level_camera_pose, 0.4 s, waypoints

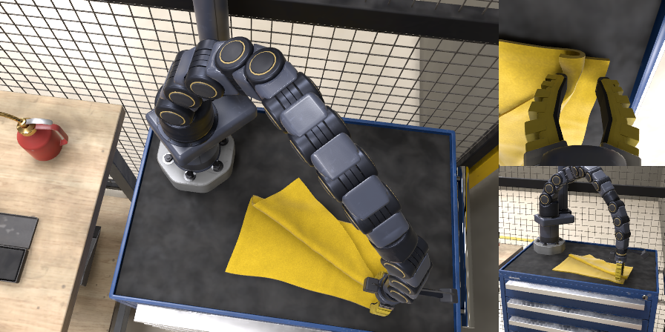R 245 922 104, 0 100 0, -23 0 -97, 31. Camera 954, 0 93 37, 100 0 0
R561730276500600500477500403031

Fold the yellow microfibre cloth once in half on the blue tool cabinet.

R559720279500600500477500403032
